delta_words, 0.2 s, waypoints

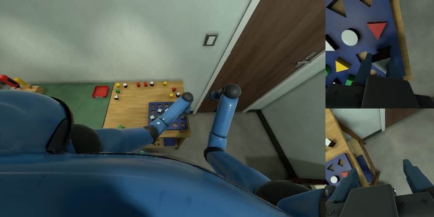R 349 607 416, 11 90 42, 97 0 -26, 94. L 149 776 391, -1 100 0, 89 1 -46, 33. Base. Camera 1636, 0 87 50, 100 0 0

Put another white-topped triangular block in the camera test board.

R right 0 L right 8 down 4 near 1 cw 1 tipright 1 close 33 B500500500
